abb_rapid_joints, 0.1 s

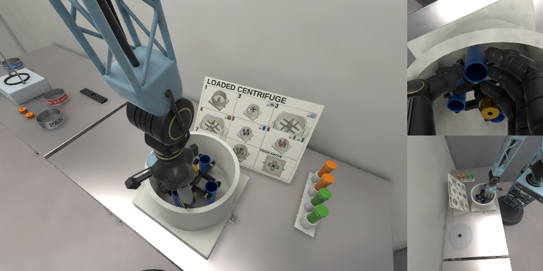R joints 39 25 -2 143 5 12 -68, 358 -255 159, 1 -1 -100, 92 38 1, 33, tips 0 -28 176, 30 22 177, 0 28 179, -30 21 177. Torso joints 580. Camera 111 -277 640, 66 -13 -74, -18 -98 1
MoveAbsJ [39.1,24.5,-1.8,143.0,5.0,11.7,-68.0], vmax, fine, tool0;
g_MoveTo 33.1;
Set_thumb [0.0,-27.9,175.8];
Set_index [30.3,22.1,176.9];
Set_middle [0.0,28.5,179.1];
Set_ring [-30.3,21.4,177.4];
Set_torso [580.3];

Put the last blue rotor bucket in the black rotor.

MoveAbsJ [39.2,24.8,-1.7,143.1,5.0,11.2,-68.0], vmax, fine, tool0;
g_MoveTo 18.2;
Set_thumb [0.0,-24.9,174.8];
Set_index [30.3,23.1,177.9];
Set_middle [0.0,21.5,177.1];
Set_ring [-30.3,21.9,177.4];
